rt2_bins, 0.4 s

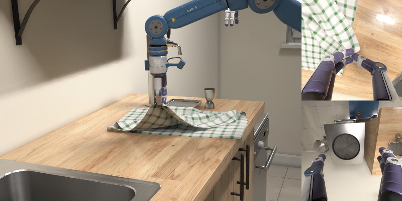R 533 -233 1226, 0 0 -100, 0 100 0, 126, tips 0 -75 146, 12 74 147, -12 74 147. L 585 527 1026, 0 0 -100, -29 96 0, 0, tips 0 9 142, 12 -3 144, -12 -3 145. Camera 76 1709 1340, 40 -88 -23, -91 -41 -4

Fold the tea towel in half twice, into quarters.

0 128 128 128 128 128 128 0 128 128 128 128 128 128 128 128 128 157 87 161 128 127 122 255 128 128 128 128 128 128 128 128 128
